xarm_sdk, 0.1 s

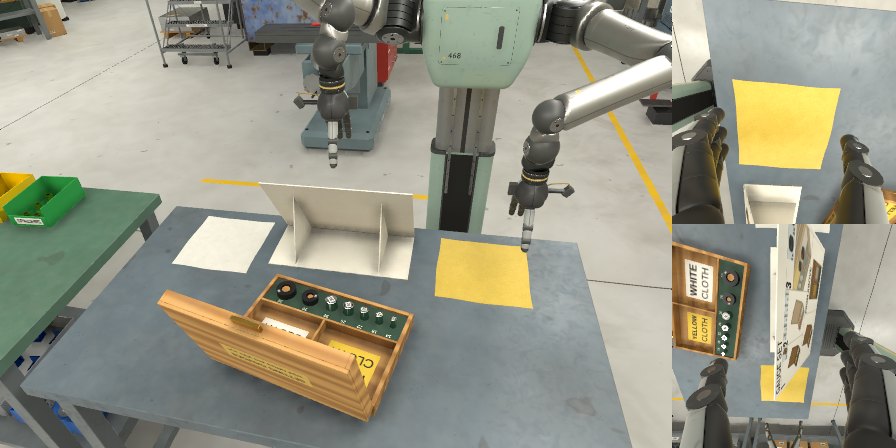R 499 -318 381, 0 0 -100, -99 -14 0, 126, tips 0 -76 145, 23 74 147, 0 73 147, -23 74 147. L 472 162 162, 0 0 -100, 100 0 0, 126, tips 0 76 145, 23 -74 146, 0 -73 147, -23 -74 146. Base. Camera 1486 -34 919, -76 -23 -61, -24 97 -7
right.set_servo_cartesian([498.7, -318.4, 380.6, -179.9, 0.2, -82.2])
right.set_gripper_position(850)
right.move_thumb(0.0, -75.6, 145.3)
right.move_index(23.0, 74.1, 146.5)
right.move_middle(0.0, 73.5, 146.8)
right.move_ring(-23.0, 74.5, 146.6)
left.set_servo_cartesian([471.8, 161.7, 162.5, 179.9, -0.2, 90.2])
left.set_gripper_position(850)
left.move_thumb(0.0, 75.9, 144.9)
left.move_index(23.0, -73.8, 146.4)
left.move_middle(0.0, -73.5, 146.6)
left.move_ring(-23.0, -73.8, 146.4)
base.move(0.0, 0.0, 0.0)

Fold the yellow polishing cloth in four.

right.set_servo_cartesian([494.9, -290.1, 377.6, -180.0, 0.2, -82.7])
right.move_thumb(0.0, -74.6, 145.3)
right.move_index(23.0, 72.1, 146.5)
right.move_middle(0.0, 72.5, 146.8)
right.move_ring(-23.0, 72.5, 146.7)
left.set_servo_cartesian([472.1, 163.2, 161.8, 180.0, -0.1, 90.2])
left.set_gripper_position(847)
left.move_thumb(0.0, 73.9, 144.9)
left.move_index(23.0, -71.8, 146.4)
left.move_middle(0.0, -71.5, 146.6)
left.move_ring(-23.0, -71.8, 146.4)
base.move(-0.1, 0.1, 0.0)
